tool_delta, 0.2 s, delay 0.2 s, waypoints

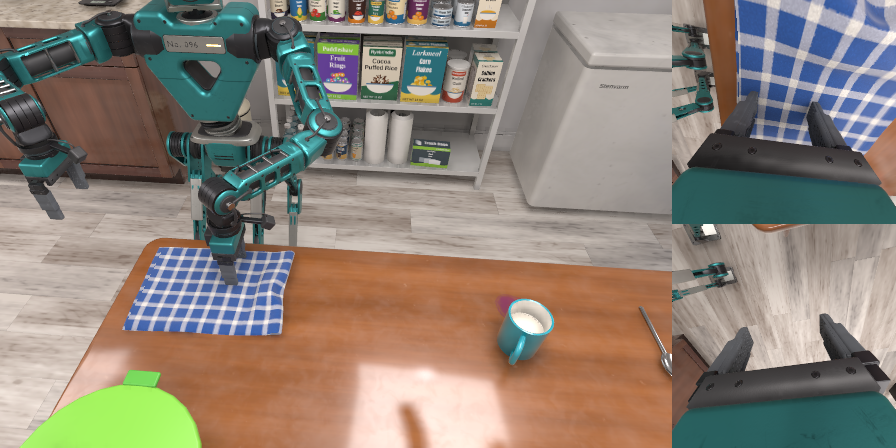R -589 616 727, 0 100 0, -8 0 -100, 94. L -225 745 641, 0 100 0, -7 0 -100, 70. Camera 761, 0 69 72, 100 -1 0

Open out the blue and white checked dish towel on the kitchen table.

R501500500 L499499490500500501501
